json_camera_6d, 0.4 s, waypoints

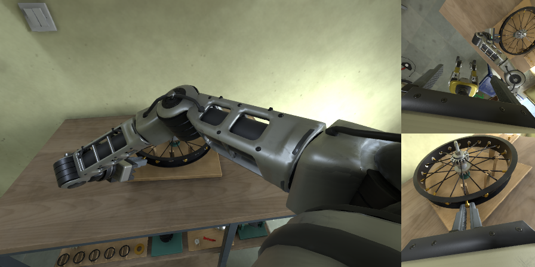R -197 92 581, 42 3 91, 85 33 -41, 9. L -266 -105 125, 0 78 63, 77 -40 49, 110. Base. Head -39 39. Camera 507, 0 -78 -63
{"right": {"position": [-0.197, 0.092, 0.581], "rotation": [0.315, -0.943, -0.109, 0.852, 0.332, -0.405], "gripper": 0.009}, "left": {"position": [-0.266, -0.105, 0.125], "rotation": [-0.635, -0.487, 0.600, 0.772, -0.401, 0.493], "gripper": 0.110}, "base": [0.000, 0.000, 0.000], "head": [-0.686, 0.681]}

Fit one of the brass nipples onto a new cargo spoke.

{"right": {"position": [-0.194, 0.088, 0.584], "rotation": [0.307, -0.945, -0.111, 0.851, 0.324, -0.413], "gripper": 0.000}, "left": {"position": [-0.266, -0.104, 0.124], "rotation": [-0.635, -0.487, 0.599, 0.773, -0.400, 0.493], "gripper": 0.110}, "base": [0.000, 0.000, -0.001], "head": [-0.684, 0.680]}
